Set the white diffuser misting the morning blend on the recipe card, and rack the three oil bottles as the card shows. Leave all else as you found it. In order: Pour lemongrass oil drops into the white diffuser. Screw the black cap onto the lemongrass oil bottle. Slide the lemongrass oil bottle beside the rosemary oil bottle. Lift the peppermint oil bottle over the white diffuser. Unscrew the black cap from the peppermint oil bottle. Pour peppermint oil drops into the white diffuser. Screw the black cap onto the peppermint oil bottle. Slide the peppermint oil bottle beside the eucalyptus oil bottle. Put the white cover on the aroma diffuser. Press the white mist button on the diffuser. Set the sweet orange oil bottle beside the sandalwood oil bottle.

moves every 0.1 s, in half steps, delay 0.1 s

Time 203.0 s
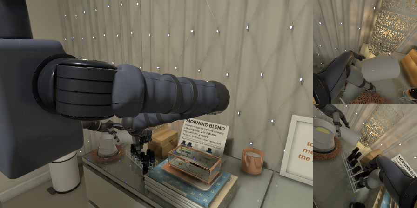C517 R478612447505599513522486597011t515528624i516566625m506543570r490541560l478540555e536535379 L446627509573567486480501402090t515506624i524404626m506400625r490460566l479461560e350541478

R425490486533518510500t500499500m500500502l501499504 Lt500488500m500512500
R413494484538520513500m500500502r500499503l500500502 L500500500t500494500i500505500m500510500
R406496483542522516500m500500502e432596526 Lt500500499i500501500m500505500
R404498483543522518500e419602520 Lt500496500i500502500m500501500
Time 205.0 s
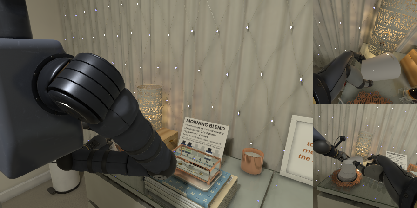C517 R435608441496571570561446558023t564560609i519620617m503577623r488554608l478541582e501584376 L446627509573567486481501402066t515494625i524411625m506413625r490458556l478459552e351542478

Rt490522481m503524486r498549476l486551487
Rt492506496i499497504m501504497l496517488
Rt498491507i493474521m499471517r501490508l499500500
Rt492476513i490441530m499426513r503441521l504476512
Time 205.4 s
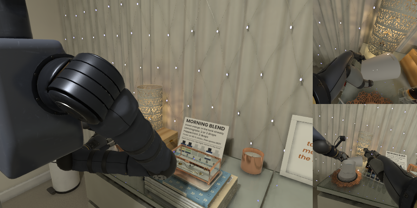C517 R435608441496571570561446558027t559602575i525640601m504648608r482643599l459617590e501584376 L446627509573567486481501402066t515494625i524411625m506413625r490457556l478458551e351542478

Rt482463512i492421521m501402478r506405495l513435504
Rt470455500i497435507m503427450r507415460l516428476
Rt473465494i501463498m502469455r506456451l512451459
Rt482477494i501488498l507484466
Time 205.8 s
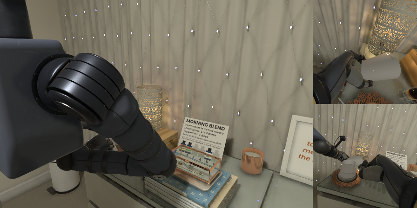C517 R435608441496571570561446558000t535560586i516559627m505545585r490543587l472545585e501584376 L446627509573567486481501402066t515494625i524411625m506413625r490457556l478458551e351542478

Rt493491499r500498492l504498485
Rt498497499i500498499r500500494
Rt498498498i501495499l501500498 L500494500
Rt498499498l500500499 L500484500
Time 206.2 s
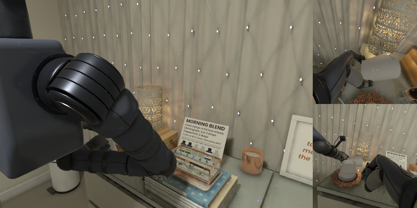C517 R435608441496571570561446558000t523545582i517551625m506544575r490540568l478539561e501584376 L446627509573567486481501402066t515494625i524411625m506413625r490457556l478458551e351542478

L498466498502500500500
L497450493506504499500
L496434487513510498500
L493424482521518496500
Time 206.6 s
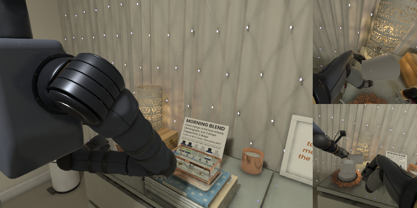C517 R435608441496571570561446558000t521544580i518548625m506544575r490540566l478539560e501584376 L446619508573567487479504402066t515494625i524411625m506413625r490457556l478458551e348537478

L492420478534526494500
L491424474542532493500e449486479
L491432474546534492500e453492477
L492438474550538491500e461498479
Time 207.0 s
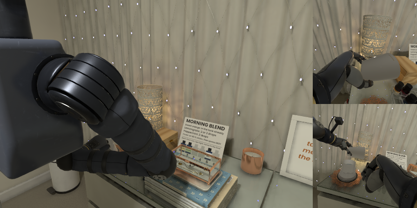C517 R435608441496571570561446558000t521544580i518548625m506544575r490540566l478539560e501584376 L444602504573567490460530413066t515494625i524411625m506413625r490457556l478458551e338531475

L492444474552540491500e467492482
L491448472552540493500e476484487
L491452472552538495500
L491458472552538495500
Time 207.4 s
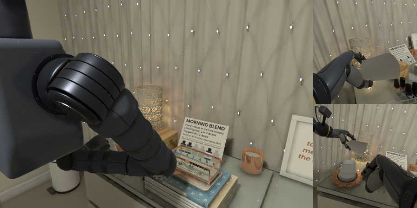C517 R435608441496571570561446558000t521544580i518548625m506544575r490540566l478539560e501584376 L442590498574567495442561447066t515494625i524411625m506413625r490457556l478458551e330529471

L492464474554540496500
L492470476553540497500
L491476474553540499500
L491482474553538499500
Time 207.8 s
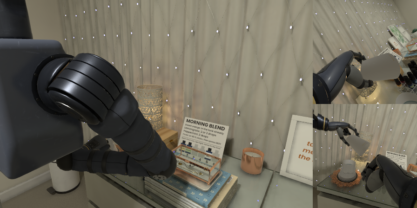C517 R435608441496571570561446558000t521544580i518548625m506544575r490540566l478539560e501584376 L440583494575566500435575487066t515494625i524411625m506413625r490457556l478458551e328525470

L491486474553538499500
L492492474553538501500
L492496476552538503500
L492500476554538506500t502467495i498518499m501516497
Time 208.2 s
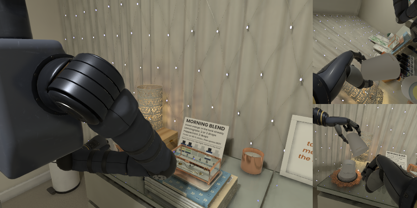C517 R435608441496571570561446558000t521544580i518548625m506544575r490540566l478539560e501584376 L438579487576565506439567542066t515494625i524411625m506413625r490457556l478458551e327522470

Re500500500 L491500474554538506500e498496500
L491502474552538505500
L491504474552538507500
L491502472553538508500
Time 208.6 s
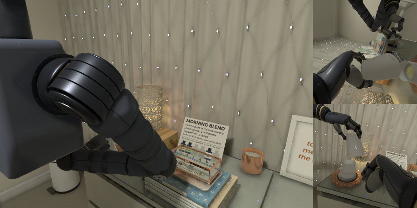C517 R435608441496571570561446558000t521544580i518548625m506544575r490540566l478539560e501584376 L436580482575565511454540580066t515494625i524411625m507413625r490457556l478458551e327520470

L491502472550534507500e494492497
L491504474541528507500e493496495
L491504480529522507500
L494502487520514504500
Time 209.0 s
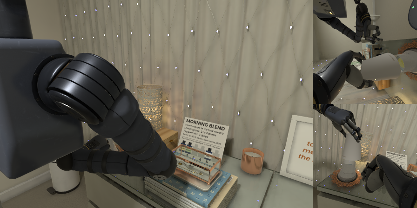C517 R435608441496571570561446558000t521544580i518548625m506544575r490540566l478539560e501584376 L434580477575564515475507597066t515494625i524411625m507413625r490457556l478458551e326518469

R500500500 L497502491510508502500
hold
hold
L500500500500500500500
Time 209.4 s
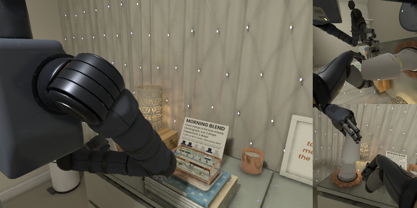C517 R435608441496571570561446558000t521544580i518548625m506544575r490540566l478539560e501584376 L433581475575564516480500598066t515494625i524411625m507413625r490457556l478458551e326517469

hold
R500504502 L500506500500500502500
R499508504e498508489 L500516500498500502500
R500516510e494516477 L500532502495500503500
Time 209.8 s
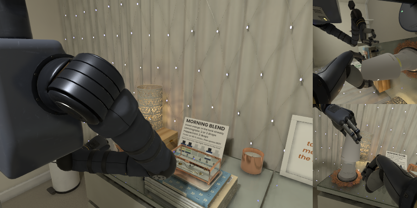C517 R435609441496571570561446558000t521544580i518548625m506544575r490540566l478539560e501584376 L433582475575565515480500598066t515494625i524411625m507413625r490457556l478458551e326517469

R501526514e491520472 L497550504493500503500
R501534518e487520471 L498562502
R500540522e487516481 L500568500
R500542524502498502500 L500562500
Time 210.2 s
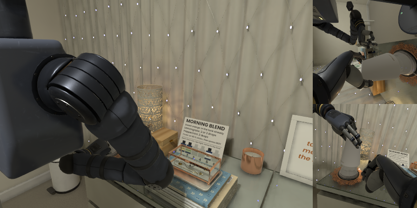C517 R435615445496571570561446558000t521544580i518548625m506544575r490540566l478539560e498588370 L433594476574566513480503598066t515494625i524411625m507413625r490457556l478458551e330520472

R499540526 L500552500
R500534524500500500500 L500538500
R498528522 L500526498
R497518516 L500518498
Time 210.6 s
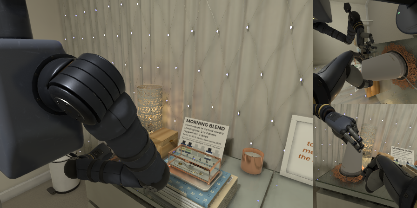C517 R435623451495571571561446558000t521544580i518548625m506544575r490540566l478539560e495590370 L433604476574566513480503598066t515494625i524411625m507413625r490457556l478458551e334525474

R498512510 L500514500
L500510500
hold
R500500500 L500506500t504468495i499518499m499515498
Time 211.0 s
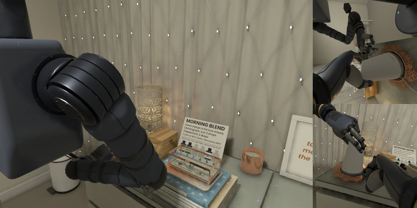C517 R435626453495571571561446558000t521544580i518548625m506544575r490540566l478539560e494590371 L433607476574566513480503598066t514494625i523411625m506413625r490457556l478458551e335526474

hold
L498504500
hold
hold
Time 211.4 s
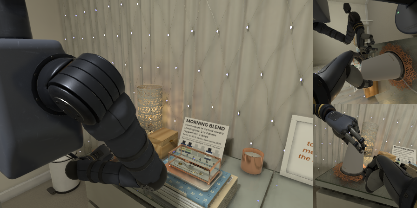C517 R435626453495571571561446558000t521544580i518548625m506544575r490540566l478539560e494590371 L433607476574566513480503598066t514494624i523412625m505413625r490457556l478458551e335527474

R499502504
R501508508 Lt504469496i499517499
R499516516
R500524522e490498512
